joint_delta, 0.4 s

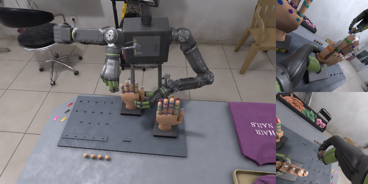R joints 126 39 -96 108 -96 89 -104, 478 -143 278, 4 -2 -100, 99 -14 4, 11, tips 14 32 124, 23 56 125, 6 61 126, -10 43 56, -22 42 51. L joints 27 34 -49 123 37 -26 93, 410 -58 103, -9 -99 -15, -100 9 -1, 22, tips 15 -29 124, 24 -66 126, 7 -66 125, -11 -43 56, -22 -41 51. Torso joints 330. Base. Camera 1028 -11 871, -66 -4 -75, -2 100 -4

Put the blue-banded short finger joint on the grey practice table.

R444536457403435443422489t502518494i499494498m499489495r500500500l501499501 L499500498499500500498485t501472489i497517495m499516493r500500500l500500500 B500500500
